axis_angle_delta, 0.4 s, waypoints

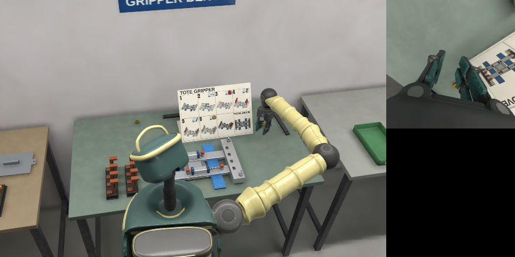R 745 -550 85, -1 1 -100, 74 67 0, 34. Base. Camera -804 13 1568, 73 -8 -68, -9 -100 2

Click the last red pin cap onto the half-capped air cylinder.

position: 10.4 -5.1 -1.3; rotation: -0.06 -0.02 1.00 14.7
base: 0.0 0.0 0.0
